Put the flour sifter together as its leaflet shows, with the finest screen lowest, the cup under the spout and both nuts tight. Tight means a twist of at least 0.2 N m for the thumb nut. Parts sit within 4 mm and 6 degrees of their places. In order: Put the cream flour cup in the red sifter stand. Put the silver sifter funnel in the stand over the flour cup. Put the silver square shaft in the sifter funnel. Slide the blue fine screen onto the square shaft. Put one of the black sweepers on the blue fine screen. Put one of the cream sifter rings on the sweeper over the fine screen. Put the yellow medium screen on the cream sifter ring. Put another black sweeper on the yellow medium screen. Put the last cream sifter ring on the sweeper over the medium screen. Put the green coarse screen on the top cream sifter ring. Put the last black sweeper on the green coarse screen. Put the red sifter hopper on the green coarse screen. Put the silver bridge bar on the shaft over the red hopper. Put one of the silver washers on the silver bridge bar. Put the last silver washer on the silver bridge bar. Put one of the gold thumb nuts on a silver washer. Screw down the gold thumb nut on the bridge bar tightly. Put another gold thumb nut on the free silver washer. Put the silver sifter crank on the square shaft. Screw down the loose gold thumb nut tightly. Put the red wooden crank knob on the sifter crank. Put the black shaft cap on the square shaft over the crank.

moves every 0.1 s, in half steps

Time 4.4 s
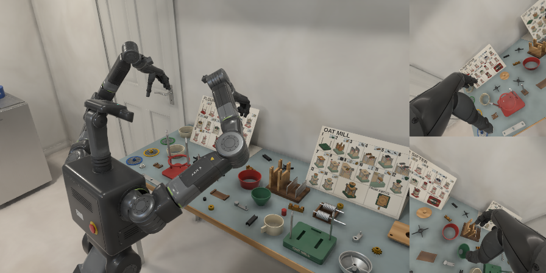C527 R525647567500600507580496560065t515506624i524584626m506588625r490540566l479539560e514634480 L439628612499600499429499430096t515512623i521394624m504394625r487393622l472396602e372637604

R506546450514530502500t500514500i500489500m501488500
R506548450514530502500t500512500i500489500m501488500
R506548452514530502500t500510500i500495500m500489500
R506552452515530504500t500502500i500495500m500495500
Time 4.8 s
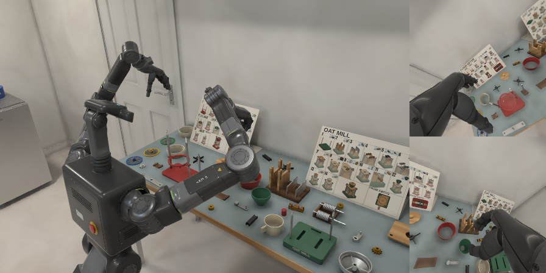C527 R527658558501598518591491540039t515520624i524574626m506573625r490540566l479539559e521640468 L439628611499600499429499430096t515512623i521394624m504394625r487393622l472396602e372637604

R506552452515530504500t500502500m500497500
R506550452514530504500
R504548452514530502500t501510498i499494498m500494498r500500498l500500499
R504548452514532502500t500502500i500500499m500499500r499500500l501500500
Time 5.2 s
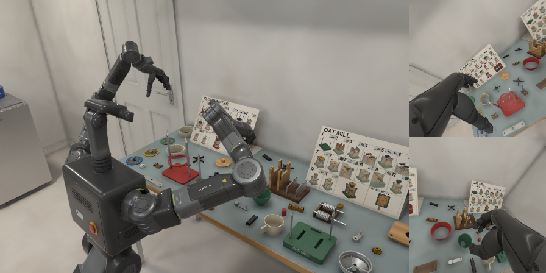C527 R528669549504596528598490518030t516524624i523569625m506570624r490540565l479539559e525647459 L439628611499600499429499430096t515512623i521394624m504394625r487393622l472396602e372637604

R504550452514532502500i500501500r499500500l500500501
R506550452514530504500r500500501l500500501
R506550452514530504500
R503550454514530502500
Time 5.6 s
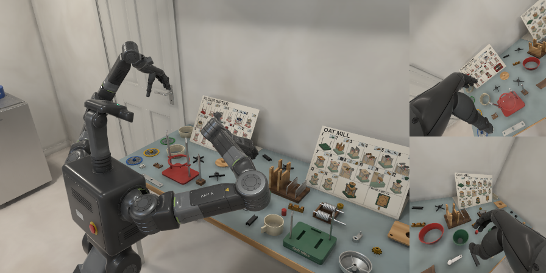C527 R530679539509593537600492495034t515522624i524571625m507571625r490540566l479539560e527653451 L440628611499600499429499430096t515512623i521394624m504394625r487393622l472396602e372637604

R503550454514530502500
R503550454516530503500
R503550454516530503500
R503548456514530502500
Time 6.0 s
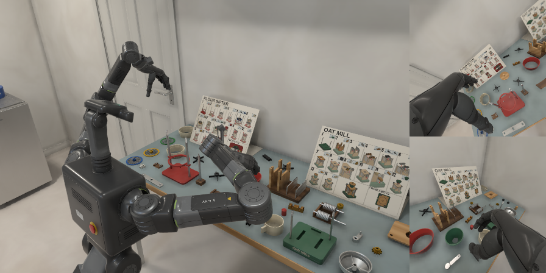C527 R532690530516588544596496472034t515522624i524571625m507571625r490540566l479539560e528660444 L440628611499600499429499430096t515512623i521394624m504394625r487393622l472396602e372637604

R503552454514532502500
R503554456512530500500
R503558456512530498500
R503560456511530494500e499524484
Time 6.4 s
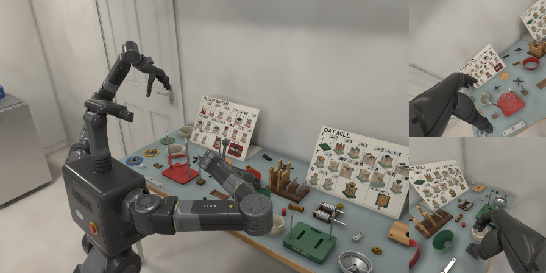C527 R533702521527584548587499452034t515522624i524571625m507571625r490540566l479539560e528666439 L440628611499600499429499430096t515512623i521394624m504394625r487393622l472396602e372637604

R501564454509532491500e498512489
R501566454509532491500e499504496 Le502500500
R501570454510532489500e502502502
R501570454510530489500e503504509
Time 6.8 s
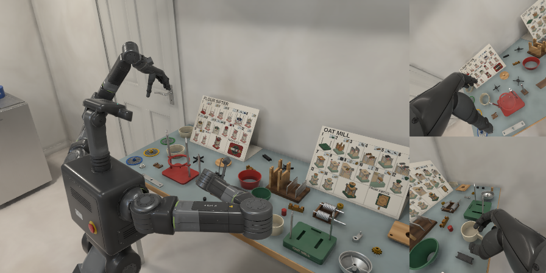C527 R535716512544578546574498433034t515522624i524571625m507571625r490540566l479539560e528668438 L439628611499600499429499430096t515512623i521394624m504394625r487393622l472396602e372637604

R503562456512530490500e504502515
R503564456509530491500e505506519
R502558460509528493500e503508521
R501546466507524493500
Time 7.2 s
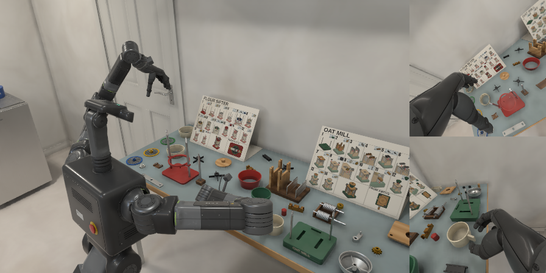C527 R537729503557571541559499419034t515522624i524571625m507571625r490540566l479539560e528669441 L440628611499600500429499430096t515512623i521394624m504394625r487393622l472396602e373637604

R500538474505518495500
R501524484503512496500
R500512490502506498500
R499504496
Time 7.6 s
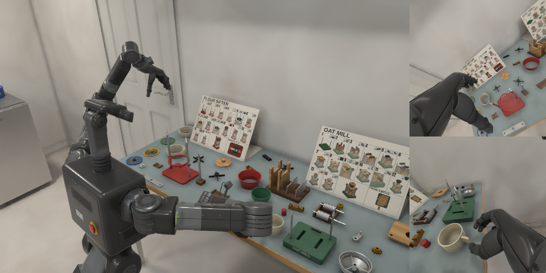C527 R537734500562569538553500415034t515522624i524571625m507571625r490540566l479539560e528673443 L440628611499600499429499430096t515512623i521394624m504394625r487393622l472396602e372637604

hold
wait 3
R498496500
hold
R496496497
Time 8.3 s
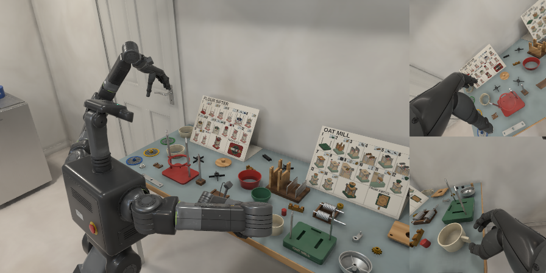C527 R537734500561569538553500415034t515522624i524571625m507571625r490540566l479539560e528673442 L440628611499600500429499430096t515512623i521394624m504394625r487393622l472396602e372637604

hold
hold
hold
R504502503
R507506505
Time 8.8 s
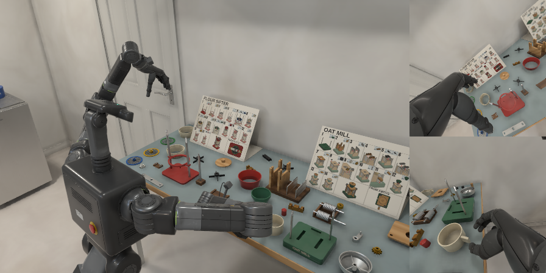C527 R537734500561569538553500415034t515522624i524571625m507571625r490540566l479539560e528673442 L440628611499600500429499430096t515512623i521394624m504394625r487393622l472396602e372637604

R513512508
R517518509
R520522511
R520524511
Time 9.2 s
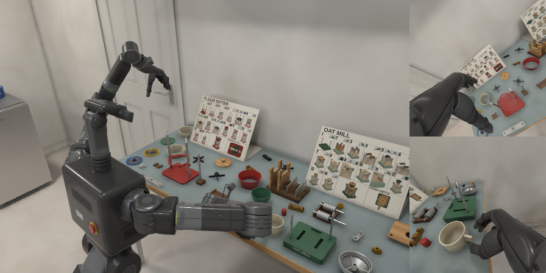C527 R541738502561569538553500415034t515522624i524571625m507571625r490540566l479539560e528674444 L440628611499600500429499430096t515512623i521394624m504394625r487393622l472396602e372637604

R519522511
R515518510
R511510508
R506504503
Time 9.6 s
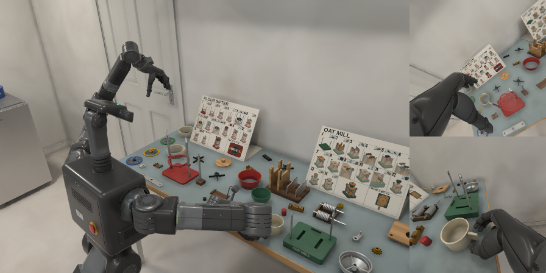C527 R545742505561569538553500415034t515522624i524571625m507571625r490540566l479539560e529676446 L440628611499600500429499430096t515512623i521394624m504394625r487393622l472396602e372637604

R502502500
hold
hold
hold
Rt500506500i500495500m500495500
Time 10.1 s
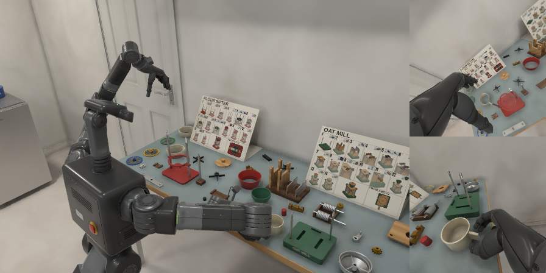C527 R545743505561569538553500415034t515522624i524571625m507571625r490540566l479539560e529676446 L440628611499600500429499430096t515512623i521394624m504394625r487393622l472396602e372637604

hold
Ri500495500m500495500
Rt500504500i500495500m500495500
Rt500504500i500495500m500495500
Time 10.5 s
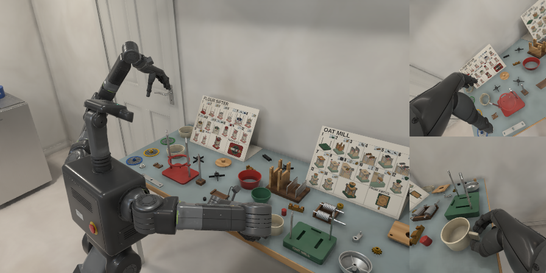C527 R545743505561569538553500415021t515529624i524564625m507564625r490540566l479539560e529676446 L440628611499600499429499430096t515512623i521394624m504394625r487393622l472396602e372637604

Rt500504500i500495500m500495500
Rt500504500i500495500m500495500
Rt500504500i500495500m500495500
Rt500504500i500495500m500495500
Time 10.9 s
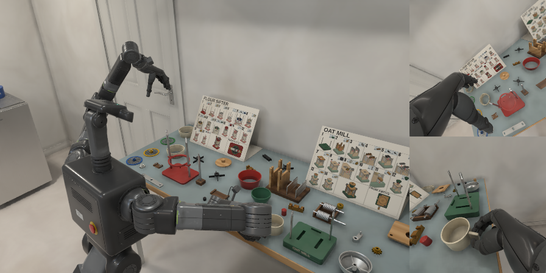C527 R545743505561569538553500415010t516534624i524558626m507558625r490540566l479539560e529676446 L440628611499600499429499430096t515512623i521394624m504394625r487393622l472396602e372637604

Rt499504500i500495500m500495500
Rt499505500i500494500m500494500
Rt499500500i500494500m500499500
Rt501513496i498494498m499494497r500500499l500500499
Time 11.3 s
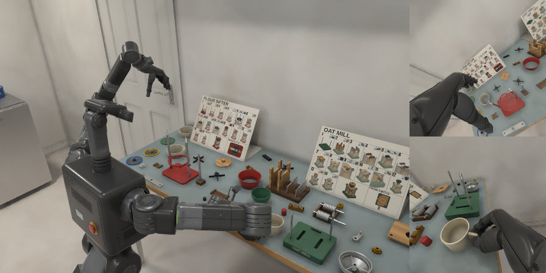C527 R545742505561569538553500415006t515534625i524554627m507555626r490540566l479539560e529676446 L440628611499600500429499430096t515512623i521394624m504394625r487393622l472396602e372637604

Rt503526489i497489494m499489493r500500497l501500497
Rt505536481i496485491m498484490
Rt505534483r500500497
Rt505534483i496483492m497483491r500500497l501500497
